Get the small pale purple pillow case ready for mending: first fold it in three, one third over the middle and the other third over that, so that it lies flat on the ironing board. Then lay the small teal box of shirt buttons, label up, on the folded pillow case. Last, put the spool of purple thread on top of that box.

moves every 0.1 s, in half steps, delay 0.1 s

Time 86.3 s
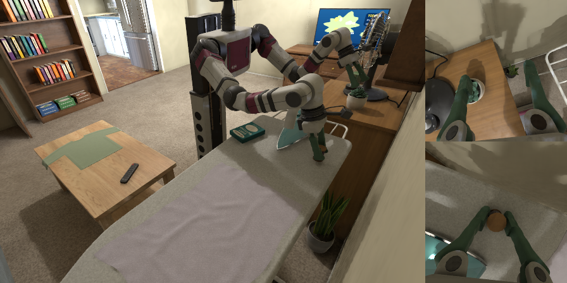C534 R579615386528594481442500418025e516582429 L655595481540578452426495432100e603600533

hold
hold
hold
R500502500500500500533
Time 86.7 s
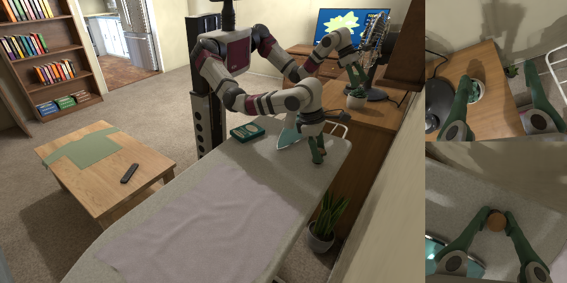C534 R579616386528594481443500418025e516582429 L655595481540578452427495432100e603600533

hold
hold
hold
hold
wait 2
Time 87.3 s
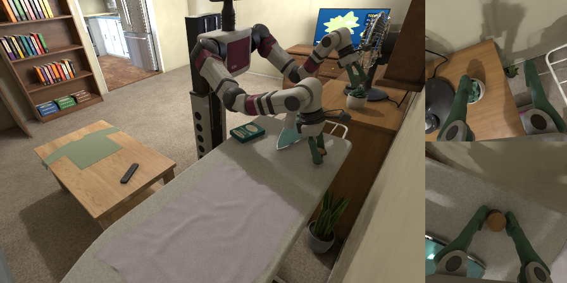C534 R579616386528594481443500418036e516582429 L655595481540578452427495432100e604600533

hold
hold
hold
R500488502
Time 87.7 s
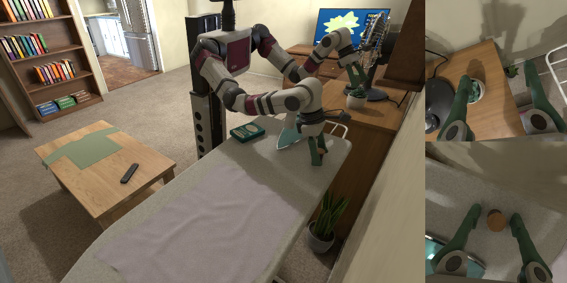C534 R579616386528594481443500418058e516582429 L655595481540578452427495432100e604600533

R496464502
R488450501500502500482
R476448499500506500500
R449462491500516500500
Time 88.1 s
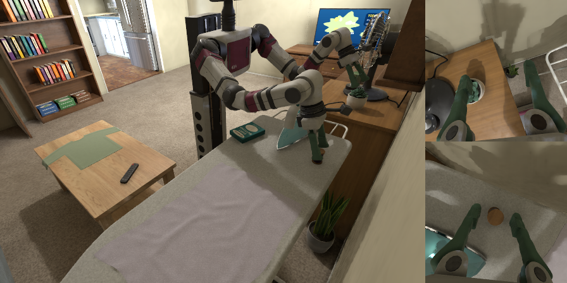C534 R578609386528594480443500418058e515580427 L655595481540578452427495432100e604600533

R415482476500528500500
R390496470502534500500
R382500466502538502500
R380502466502540502500
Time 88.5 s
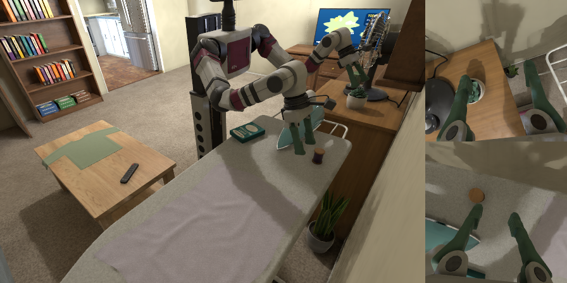C534 R561603382525594475428500430048e502580423 L655595481539578451426495432100e604600533

R382502466500540500500
R384502468500538500500
R386502468500536502500
R398506471500532502500
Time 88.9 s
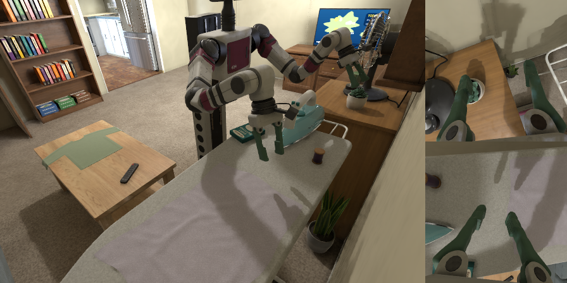C534 R531603373515594469409501458040e477576422 L655595481539578451426495432100e604600533

R419514478502524502500
R443520485500514500500
R463526490500506500500
R480522495
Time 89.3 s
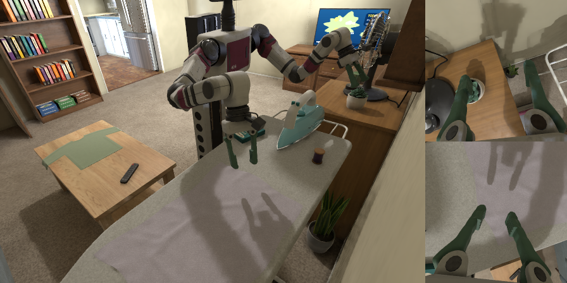C534 R515606368510594467404500473040e467574424 L655595481539578452426495432100e604600533

hold
R500504500
hold
hold
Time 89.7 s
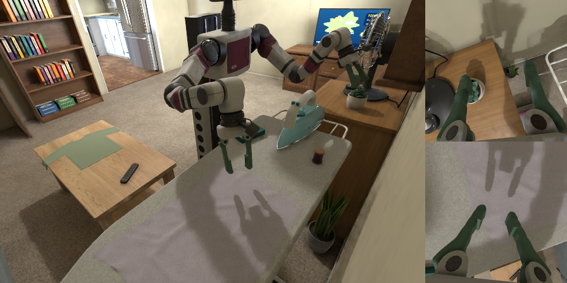C534 R514608368509594467404500473040e467574424 L655595481540578452427495432100e603600533

R500516502
R500532502
R500538500
R500538500
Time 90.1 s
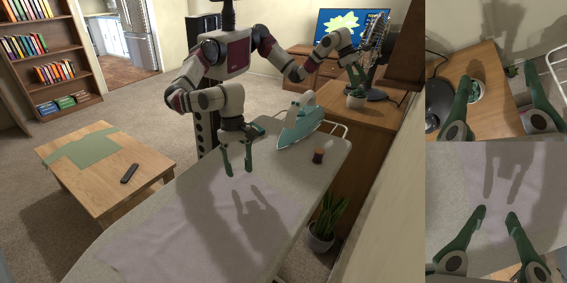C534 R514613368509594467404500473040e467577425 L655595481540578452427495432100e603600533

R500536500
R500530500
R498518500
hold
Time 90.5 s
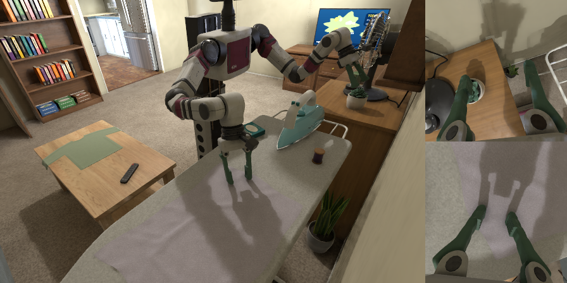C534 R514618368509594467404500473040e466580426 L655595481540578451427495432100e603600533

hold
R500510500
hold
R500510502
R507512516
R516512533
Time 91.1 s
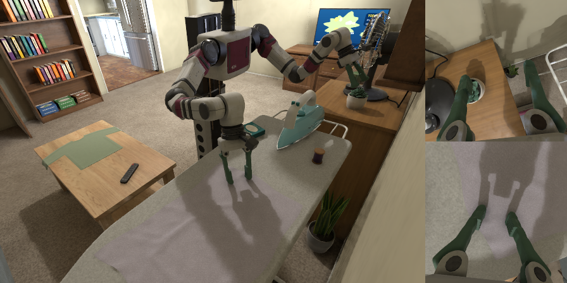C534 R514618368509594467404500473040e466580426 L655595481540578451427495432100e603600533

R524510547
R529512553
R529512553
R529510555
